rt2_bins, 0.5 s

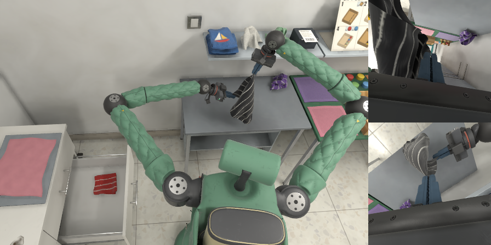R 707 -90 1167, 4 21 -98, 16 96 22, 2. L 737 -17 938, 16 -89 -42, 98 18 0, 2. Base. Camera -408 204 2120, 61 3 -79, 10 -99 3

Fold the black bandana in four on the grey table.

0 129 117 114 138 127 133 251 123 166 148 187 138 125 254 128 128 128
